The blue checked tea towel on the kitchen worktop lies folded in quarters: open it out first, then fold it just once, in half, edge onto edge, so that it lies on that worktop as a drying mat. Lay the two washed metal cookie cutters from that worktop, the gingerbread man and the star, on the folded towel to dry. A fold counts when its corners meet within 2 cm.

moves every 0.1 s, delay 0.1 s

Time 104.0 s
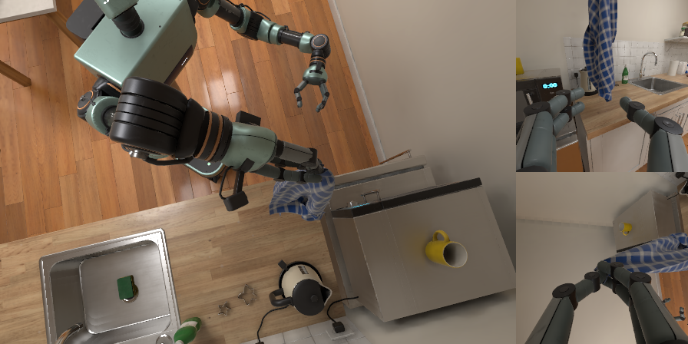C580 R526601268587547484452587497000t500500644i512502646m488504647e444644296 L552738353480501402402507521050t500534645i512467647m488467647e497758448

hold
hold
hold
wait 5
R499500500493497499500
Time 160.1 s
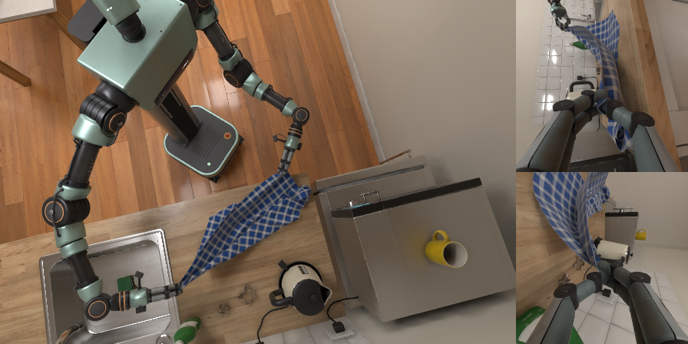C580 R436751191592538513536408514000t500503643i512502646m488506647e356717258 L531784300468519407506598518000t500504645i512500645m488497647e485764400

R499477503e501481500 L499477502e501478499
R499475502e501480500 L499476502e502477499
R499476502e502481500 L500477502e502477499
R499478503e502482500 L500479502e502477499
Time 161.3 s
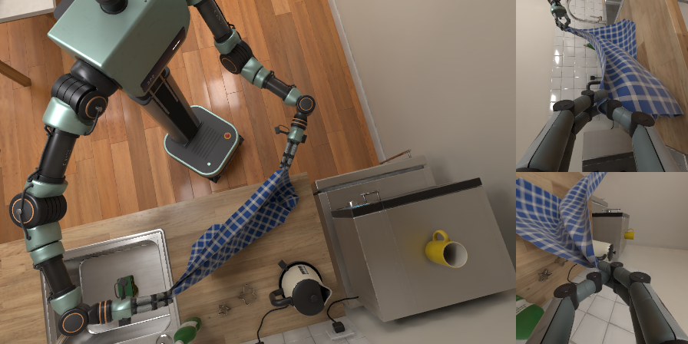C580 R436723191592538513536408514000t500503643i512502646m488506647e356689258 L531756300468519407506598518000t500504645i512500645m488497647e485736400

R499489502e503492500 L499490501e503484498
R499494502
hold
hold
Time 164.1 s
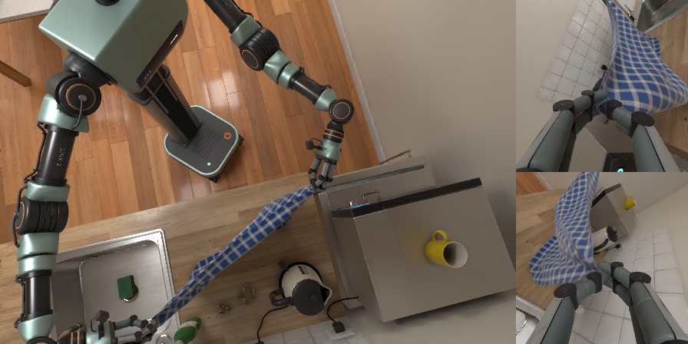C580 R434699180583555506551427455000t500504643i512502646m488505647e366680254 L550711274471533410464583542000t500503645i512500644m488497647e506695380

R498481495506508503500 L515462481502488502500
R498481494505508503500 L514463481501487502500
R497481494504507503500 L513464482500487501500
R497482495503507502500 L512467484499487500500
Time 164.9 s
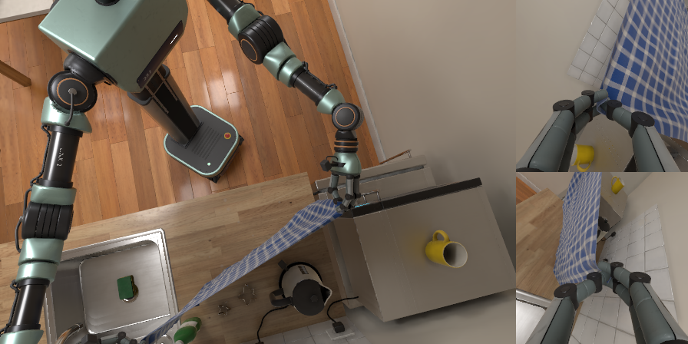C580 R432685173580560497546436438000t500504642i512502646m488505647e375674250 L561686258500533406450581529000t500503645i512500644m488498646e506672372

hold
hold
hold
hold
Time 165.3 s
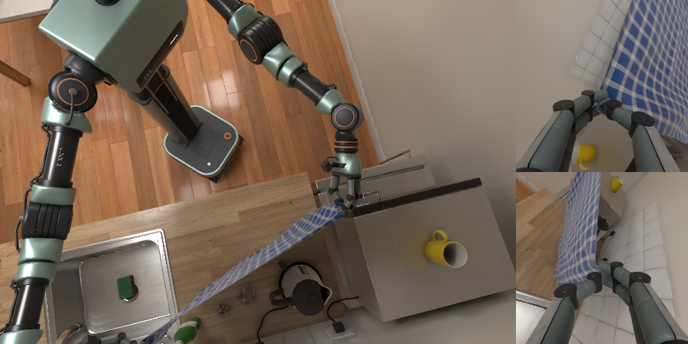C580 R432685172580560496545436438000t500504642i512502646m488505647e375674250 L562685258501533406450582528000t500503645i512500644m488498646e506672372

hold
hold
hold
hold
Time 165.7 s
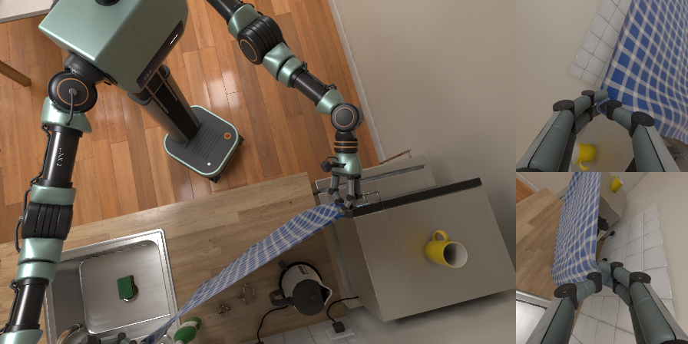C580 R432685172580560496545436438000t500504642i512502646m488505647e375674250 L562685258501533406450582528000t500503645i512500644m488498646e506672372

hold
hold
hold
hold
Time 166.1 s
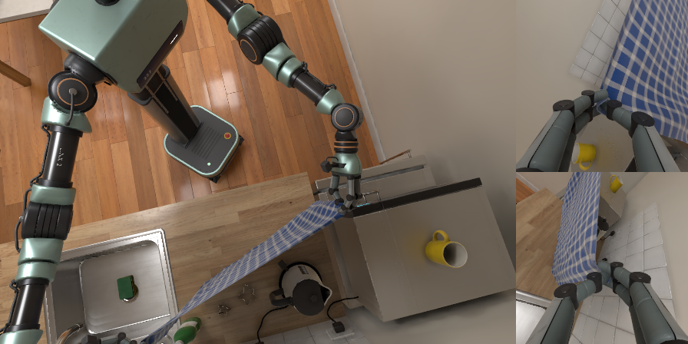C580 R432685172580560496545436438000t500504642i512502646m488505647e375674250 L562685258501533406450582528000t500503645i512500644m488498646e506672372

hold
hold
hold
hold
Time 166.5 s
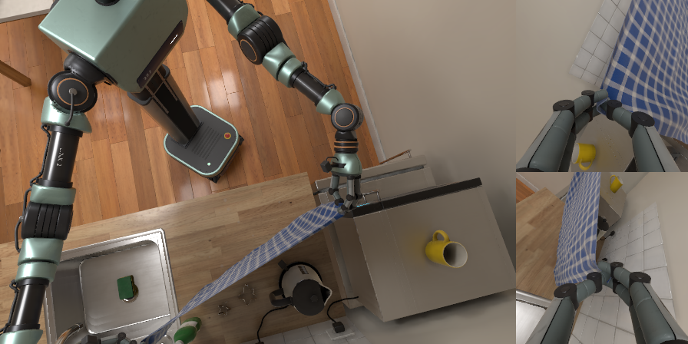C580 R432685172580560496545436438000t500504642i512502646m488505647e375674250 L562685258501533406450582528000t500503645i512500644m488498646e506672372

hold
hold
hold
hold
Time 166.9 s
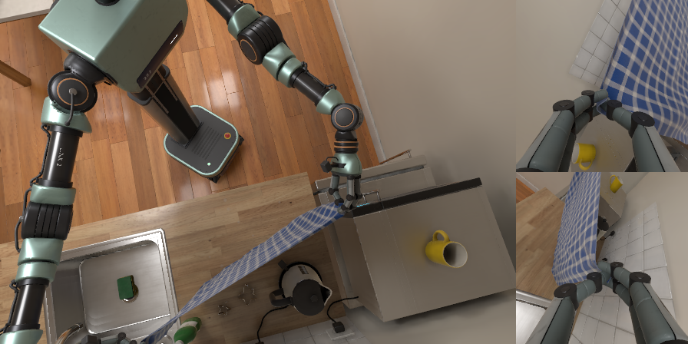C580 R432685172580560496545436438000t500504642i512502646m488505647e375674250 L562685258501533406450582528000t500503645i512500644m488498646e506672372

hold
hold
hold
hold
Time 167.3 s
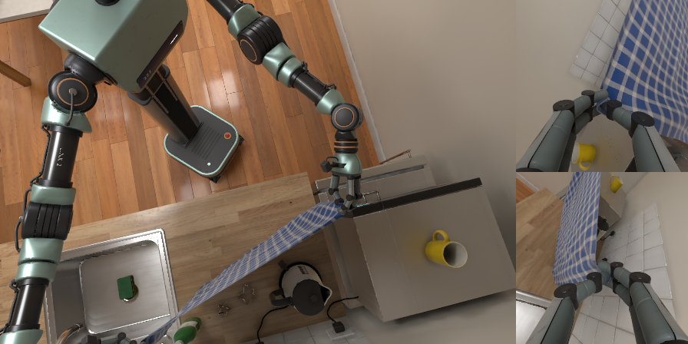C580 R432685172580560496545436438000t500504642i512502646m488505647e375674250 L562685258501533406450582528000t500503645i512500644m488498646e506672372

hold
hold
hold
hold
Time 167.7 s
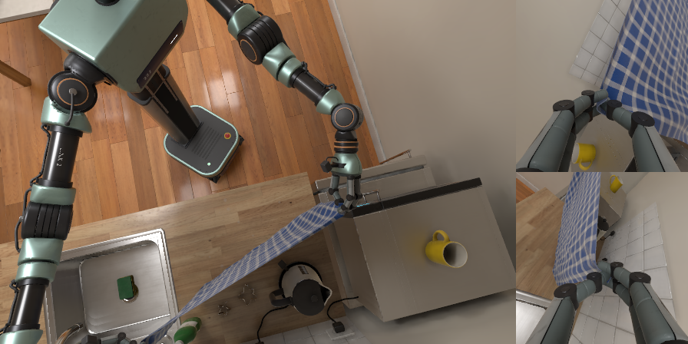C580 R432685172580560496545436438000t500504642i512502646m488505647e375674250 L562685258501533406450582528000t500503645i512500644m488498646e506672372

hold
hold
hold
R495508508502498499500 L496509509501502503500
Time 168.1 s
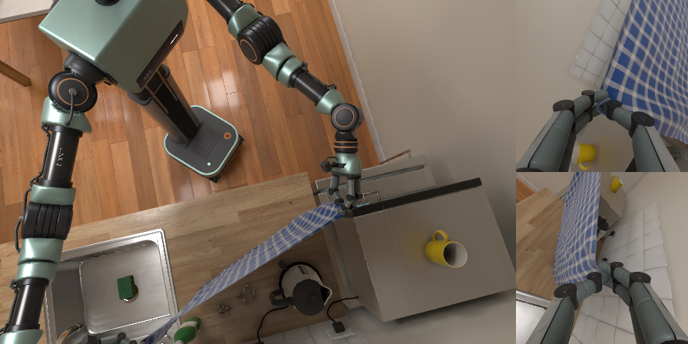C580 R432685172580560496545436438000t500504642i512502646m488505647e375674250 L562685258501533406450582528000t500503645i512500644m488498646e506672372

R491517513505496499500 L492520513502505505500
R486525520508494499500 L489529520504508507500
R484528526509493499500 L486530526505511508500
R483530530509492499500 L485531530505512509500
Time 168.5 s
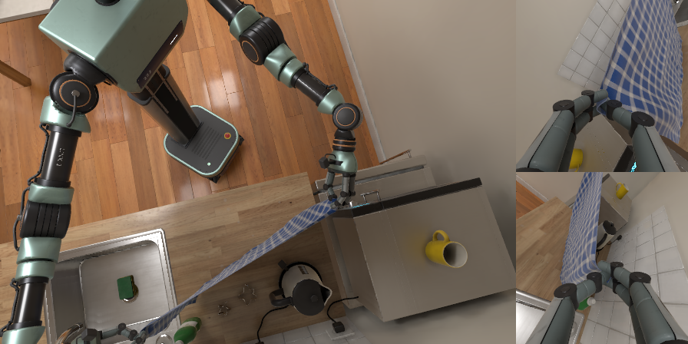C580 R429693177581559506548441435000t500504642i512502646m488505647e372676251 L559694262490537407446576536000t500503645i512500644m488498646e507674373

R482531532509491499500 L484532532504513509500
R482532532509490499500 L483533533503513509500
R482532532509490499500 L483531533503512508500
R482533533509491498500 L483533534502512507500
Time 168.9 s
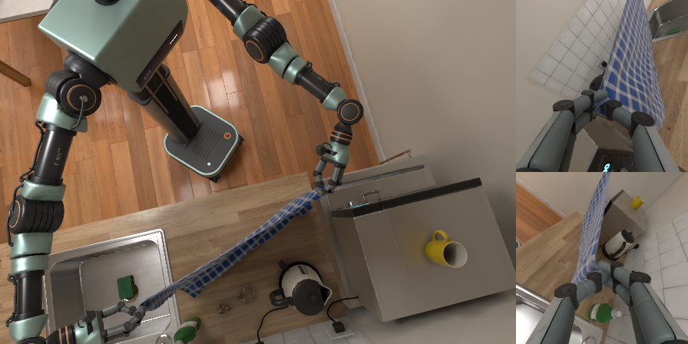C580 R422706189580556523556448435000t500504642i512502646m488505647e364678254 L552707273470539413445567549000t500503644i512500644m488498646e510679377

R482532533508491497500 L483532533501512507500
R482532533506491495500 L483532534500511506500
R482531533505492494500 L483531533499510505500
R482532533505493494500 L482533534499510505500
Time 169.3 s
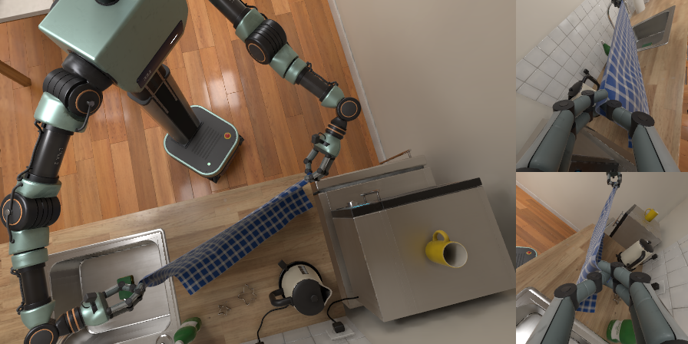C580 R416720201578549538561452437000t500504642i512502646m488505647e358681257 L546721285454537419447562558000t500503644i512500644m488498647e511688382

R482531532504494494500 L482530533498510504500
R482532533503494493500 L483532533497509503500
R482533533501495492500 L483533533496508502500
R483533533500496492500 L482532533495508502500
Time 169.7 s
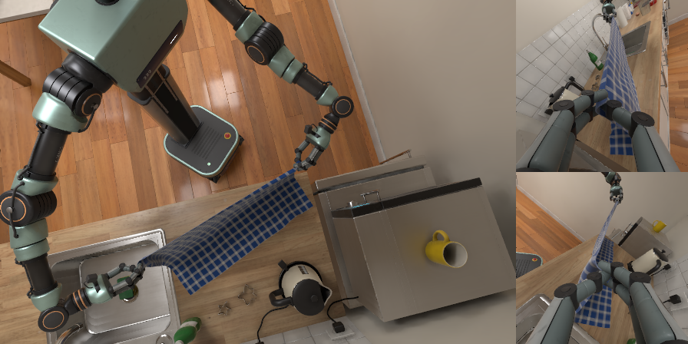C580 R409734213579540547561450439000t500504642i512502646m488505647e353684260 L539735297442532425452561563000t500503644i512500644m488497647e509698387

R483532532499496492500 L483531533494507501500
R482532532499497491500 L483532533493506500500
R482532531498498491500 L483533533493506500500
R483532531497500491500 L483532533493505499500m500527483
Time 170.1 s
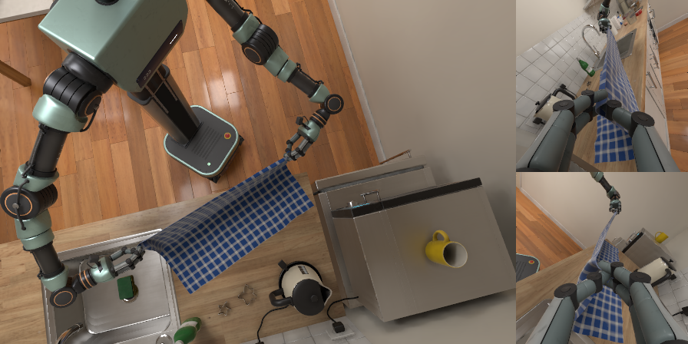C580 R402748225581531549557442442000t500504642i512502647m488505647e349691265 L532748309436526428457566562000t500502644i512500644m488497647e506708393

R483532531496500492500 L483531532493504499500
R483532531495501492500 L483532532493503498500
R483532531494502492500 L483532532493503498500
R483532531494503493500 L483532532493502497500
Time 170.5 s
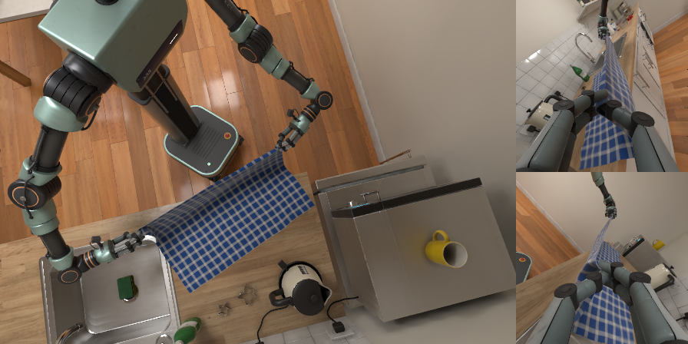C580 R395762237585524547549432445000t500504642i512502647m488505647e345699272 L525762321433521429461572557000t500502644i512500644m488497647e502717399

R483532531494503494500 L484532531493501497500
R482532531493504495500 L483532531494501496500
R483531530493505495500 L483531530494500496500
R483531530493505496500 L484532530495500496500
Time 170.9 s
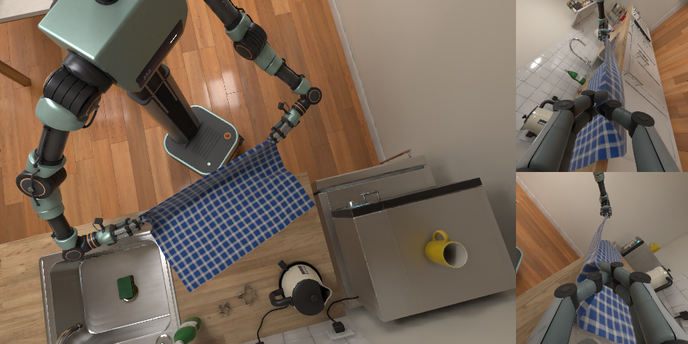C580 R388776249590520540540423449000t500504642i512502647m488505647e343707281 L518776333433518428466579551000t500503644i512500644m488497647e498724406

R483531531493505498500 L484532530496499496500
R484529529494505499500 L485529528497499496500
R484528528494506500500 L485530528497498496500
R487523523495505500500 L488523522497498496500
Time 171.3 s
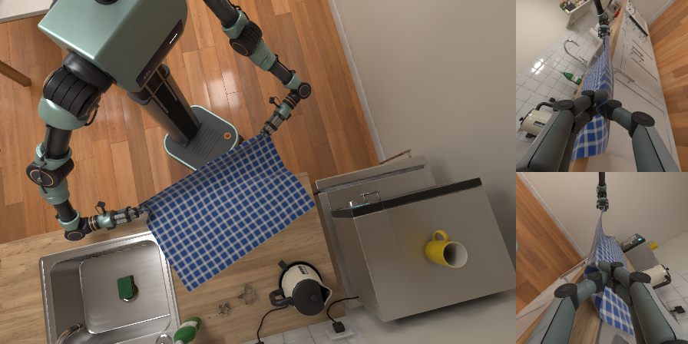C580 R382789261593520530533418453000t500504642i512502647m488505647e342715290 L512789344435517426470583546000t500503644i512500644m488497647e494729413

R489518519495504501500 L490518518498499496500
R495509510497502500500 L495509510
L498503505
L500500501
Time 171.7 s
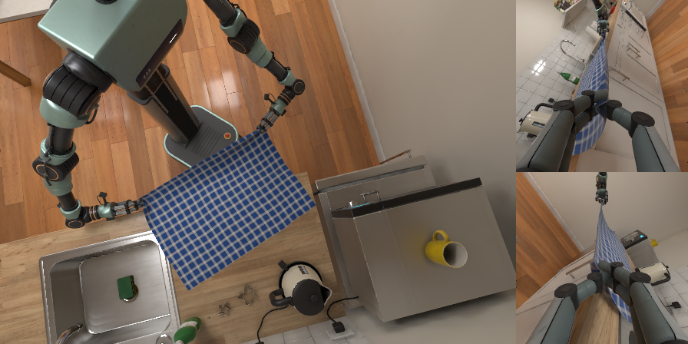C580 R378796266595521524530415456000t500505642i512502647m488505647e343719295 L509796350437518425472586544000t500503644i512500644m488497647e492731417

R500499501
hold
hold
hold
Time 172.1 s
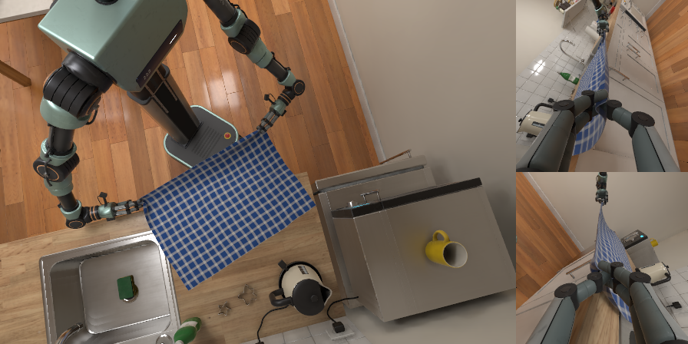C580 R378796266594522525531416456000t500505642i512502647m488505647e343719295 L509796350437518425472585544000t500503644i512500644m488497647e492731416

hold
R499499501
hold
hold
hold
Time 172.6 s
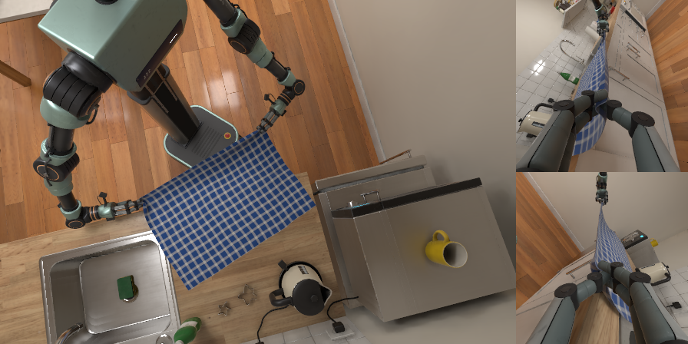C580 R378796266594522525531416456000t500505642i512502647m488505647e343719295 L509796350437518425472585544000t500503644i512500644m488497647e492731416

hold
hold
hold
hold
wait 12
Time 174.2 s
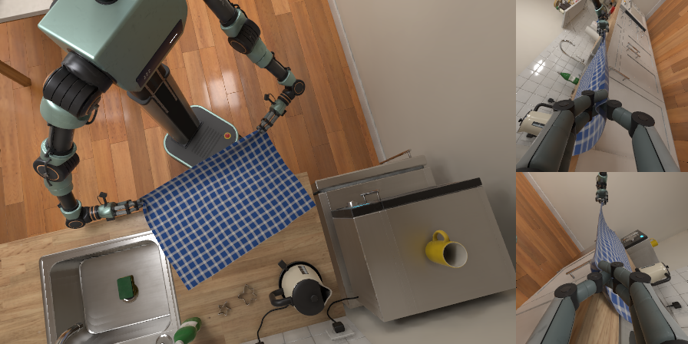C580 R378796266594522525531415456000t500505642i512503647m488505647e343719295 L509796350437518425472585544000t500503644i512500644m488497647e492731416

hold
hold
hold
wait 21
R500497500 L500498501
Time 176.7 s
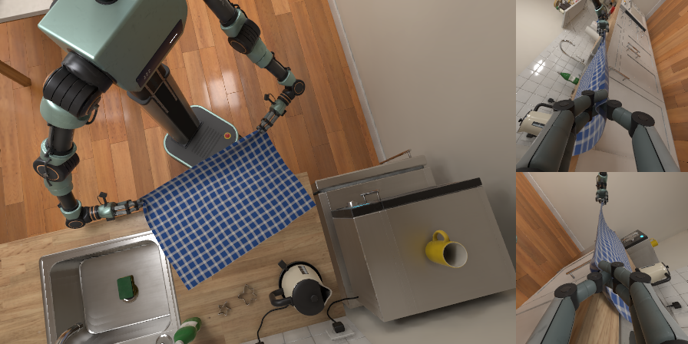C580 R378796266594522525531415456000t500505642i512503647m488505647e343719295 L509796350437518425472585544000t500503644i512500644m488497647e492731416

R502490495504497502500 L503491495502500503500
R505482488508494503500 L507482488505502506500
R509475482510492504500 L510475482506503507500
R512469478511492504500 L513470479507503508500
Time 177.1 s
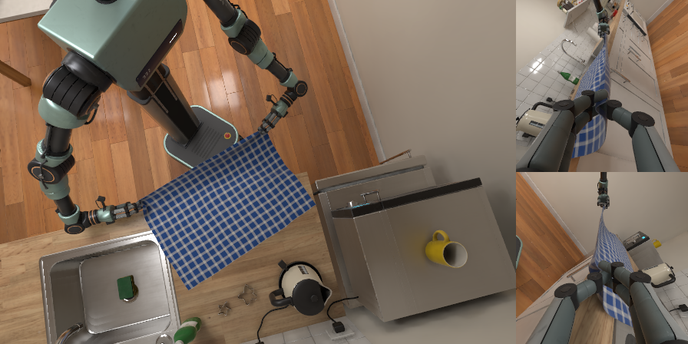C580 R380791263592522531536420452000t500505642i512503647m488505647e342716293 L510791346434518427469582548000t500503644i512500644m488497647e493730415

R513465476511492505500 L513468478508502508500
R513464477511493505500 L512468478508502508500
R513462477511493506500 L512467478508502508500
R513463478510494507500 L513467479508501507500
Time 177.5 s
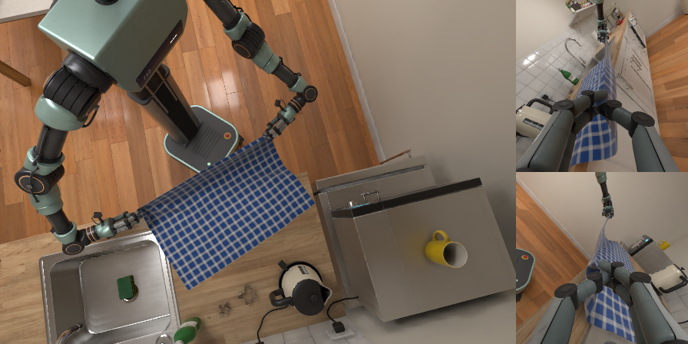C580 R386777253586523545547431445000t500505642i512503647m488505647e340708284 L516778336430518431461571558000t500503644i512500644m488497647e496726409

R513463477510495508500 L513466479509501507500
R513463477510495509500 L512466479510501507500
R513463477509496509500 L511465479510500507500
R512463477508496509500 L511466480509499506500
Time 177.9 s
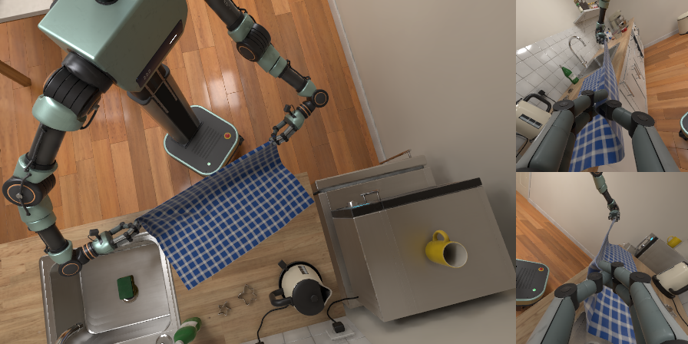C580 R392762243579527555560446440000t500505642i512503647m488505647e342698274 L521765327427520435456558568000t500502644i512500644m488497647e501720402

R511462478508497509500 L511466481509499506500
R511462479507499510500 L511465481509499505500
R511462479506500510500 L511464480509499505500
R511463480505500509500 L510465481508498505500
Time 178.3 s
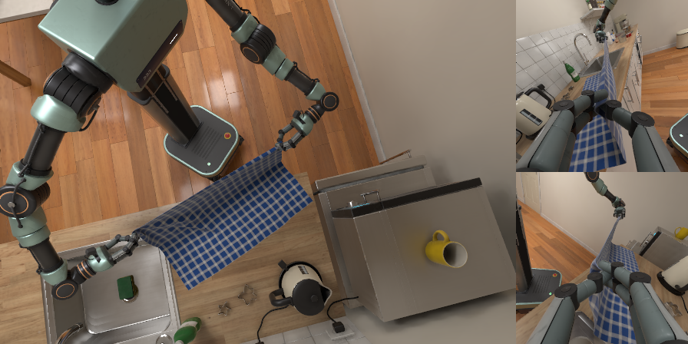C580 R397748233573532560568462438000t500505642i512503647m488505647e345689267 L526751318426523437451545574000t500502644i512500644m488497647e505713396

R511461479505501508500 L510464481508497504500
R510461480504502508500 L509465482508497503500
R510460481503503508500 L509463483507497503500
R509461483503504507500 L508463485506497503500
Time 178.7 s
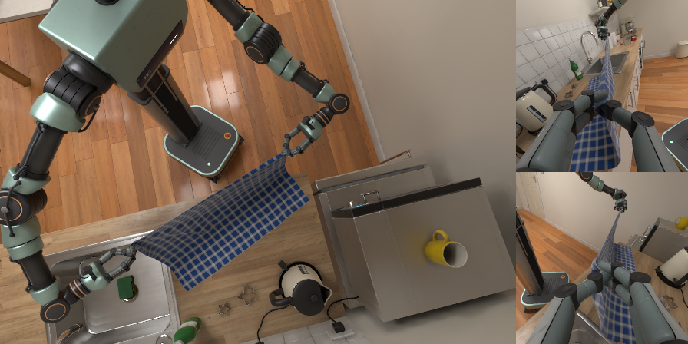C580 R402732223570537561571475434000t500505642i512503647m488505647e349681261 L530736309427527437445534577000t500502644i512500644m488498647e508704391

R508460484503504506500 L508462485506497503500
R507458485502504505500 L507461486506497502500
R506457487501504504500 L506460487505497502500
R505457489501504504500 L504460488504497502500
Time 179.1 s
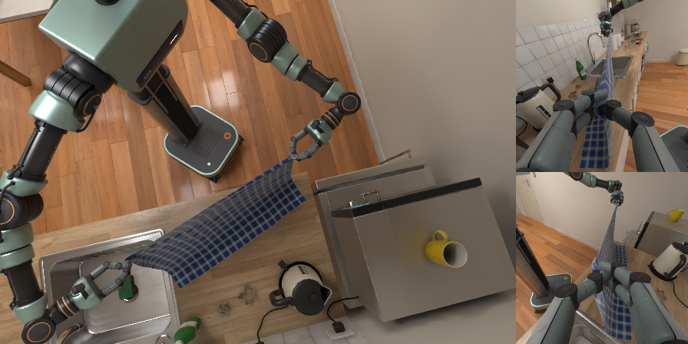C580 R405716215570541559569483430000t500505642i512503647m488505647e352674258 L534721301429529436441525577000t500502644i512500644m488498647e512693386

R504456490501505503500 L504459490503497502500
R503457492501505501500e503492497 L503461492503497501500
R502457494501505501500 L502460492502497501500
R501461496501504500500t500524481e501493499 L501462493501497501500e501487496
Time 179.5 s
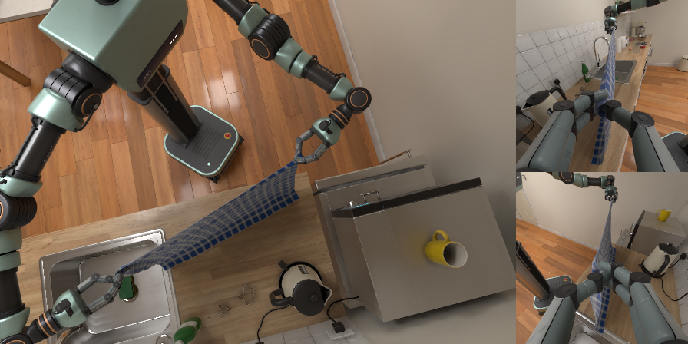C580 R408699209572543555565487425000t500505642i512503647m488505647e354666257 L536705296431531435438520576000t500502644i512500644m488498647e513685383

R500468497500504500500e501494499 L501468495501498501500e501480496
R500475499500504500500e501497500 L501476498501498500500
R500485501e501498499 L500485500501499500500
hold
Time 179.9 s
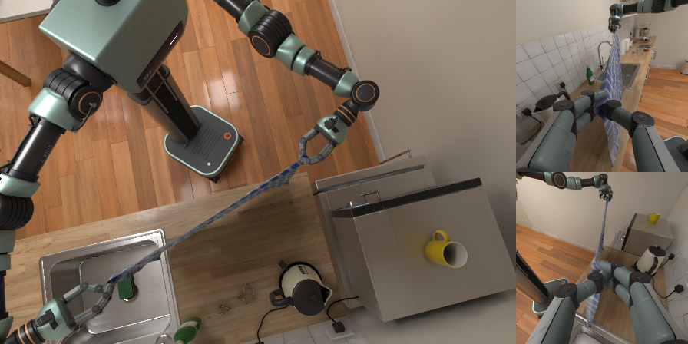C580 R408687206574544551561487422000t500505641i512503647m488505647e354663256 L537693293433532433435518574000t500502644i512500644m488498647e514679381

hold
hold
hold
hold
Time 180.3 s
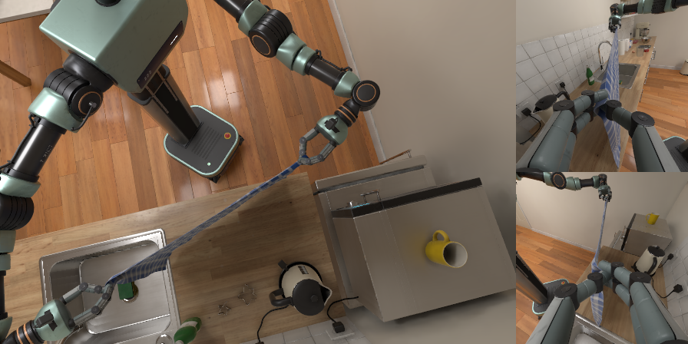C580 R408687206574544551561487422000t500505641i512503647m488505647e354663256 L537693292433532433435518574000t500502644i512500644m488498647e514678381

hold
hold
hold
hold
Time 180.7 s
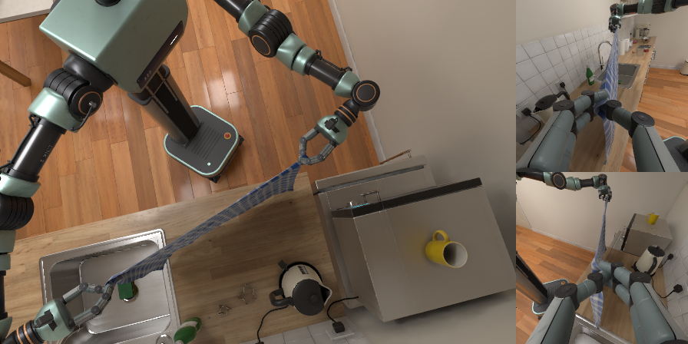C580 R408687206574544551561487422000t500505641i512503647m488505647e354663256 L537693292433532433435518574000t500502644i512500644m488498647e514678381

hold
hold
hold
hold
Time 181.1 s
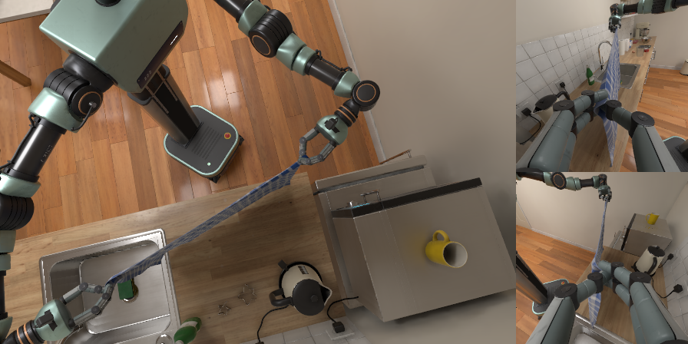C580 R408687206574544551561487422000t500505641i512503647m488505647e354663256 L537693292433532433435518574000t500502644i512500644m488498647e514678381

hold
hold
hold
hold
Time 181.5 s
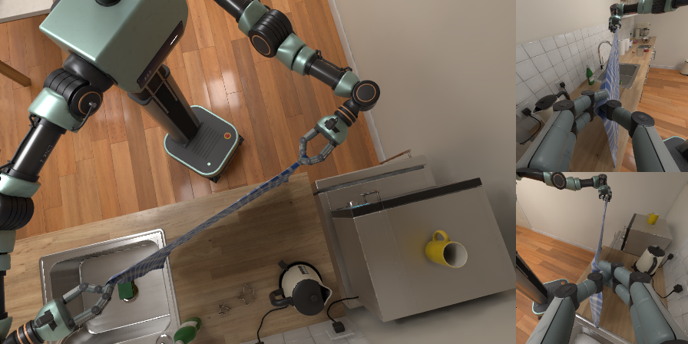C580 R408687206574544551561487422000t500505641i512503647m488505647e354663256 L537693292433532433435518574000t500502644i512500644m488498647e514678381

hold
hold
hold
hold
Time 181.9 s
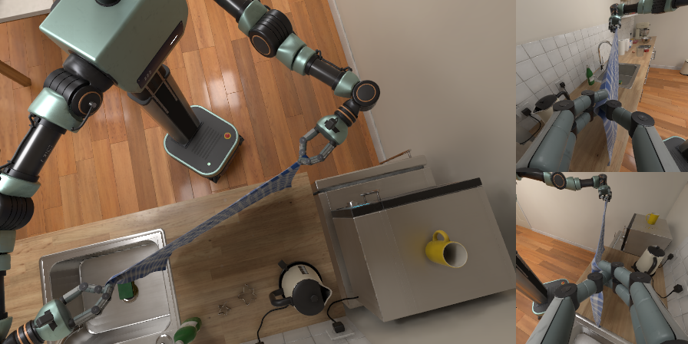C580 R408687206574544551561487422000t500505641i512503647m488505647e354663256 L537693292433532433435518574000t500502644i512500644m488498647e514678381

hold
hold
hold
hold
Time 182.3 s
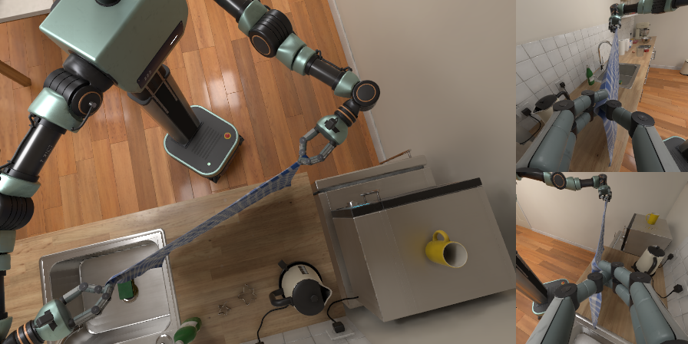C580 R408687206574544551561487422000t500505641i512503647m488505647e354663256 L537693292433532433435518574000t500502644i512500644m488498647e514678381

hold
hold
hold
hold
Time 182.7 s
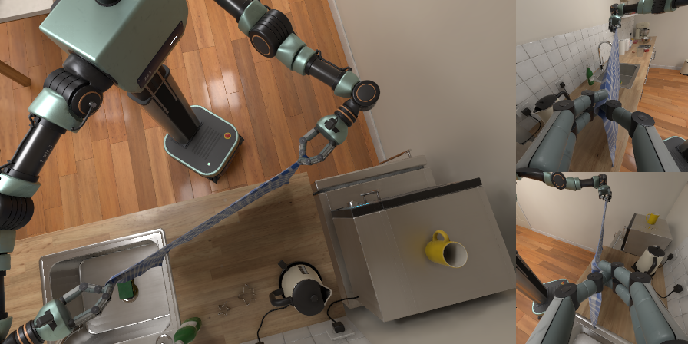C580 R408687206574544551561487422000t500505641i512503647m488505647e354663256 L537693292433532433435518574000t500502644i512500644m488498647e514678381

hold
hold
hold
hold
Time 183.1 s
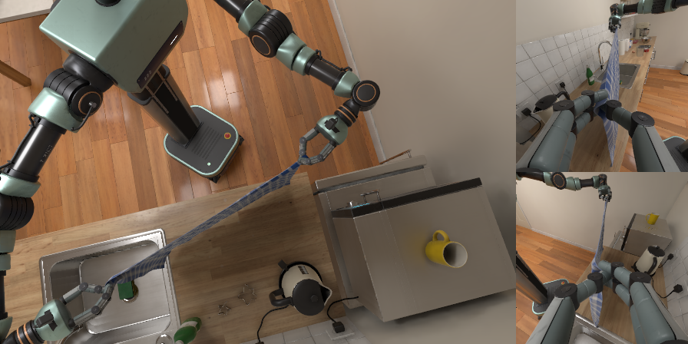C580 R408687206574544551561487422000t500505641i512503647m488505647e354663256 L537693292433532433435518574000t500502644i512500644m488498647e514678381

hold
hold
hold
hold
